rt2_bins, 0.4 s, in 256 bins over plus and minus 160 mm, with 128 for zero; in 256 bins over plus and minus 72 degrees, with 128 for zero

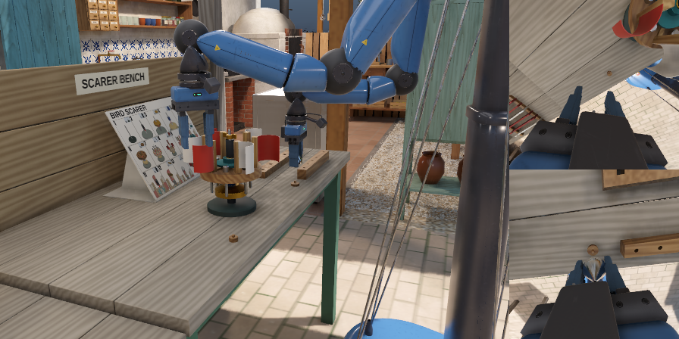R 410 -161 81, 0 0 -100, -14 -99 0, 38. L 576 312 245, 0 0 -100, -84 -54 0, 44. Base. Camera 241 1270 464, 20 -94 -27, -98 -20 -2

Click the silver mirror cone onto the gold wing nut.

0 128 128 131 128 128 128 180 128 128 128 128 128 128 136 128 128 128
